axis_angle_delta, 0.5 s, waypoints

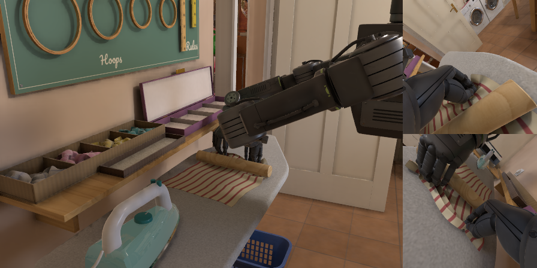R 583 -211 899, 0 3 -100, 0 100 3, 0, tips 11 43 100, 18 47 106, 0 46 105, -10 40 103, -24 41 92. L 443 -163 895, 0 -2 -100, 0 100 -2, 0, tips 13 -44 100, 19 -45 104, 4 -43 104, -11 -42 103, -23 -43 92. Base. Camera 37 911 1366, 48 -82 -30, -87 -50 0

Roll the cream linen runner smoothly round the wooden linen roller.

right position: 0.0 0.2 0.3; rotation: -0.97 -0.23 0.09 0.2; thumb: 0.8 3.0 -2.3; index: -0.2 -2.6 -1.4; middle: 0.4 -1.3 -0.7; ring: -0.1 0.1 0.0; little: 0.0 0.1 0.0
left position: 0.0 0.0 0.1; rotation: 1.00 -0.10 0.00 0.5; thumb: 0.3 -0.9 -0.5; index: -0.2 1.0 -0.4; middle: 0.0 0.2 -0.1; ring: 0.0 0.1 -0.1; little: 0.0 0.1 0.0
base: 0.0 0.0 0.0
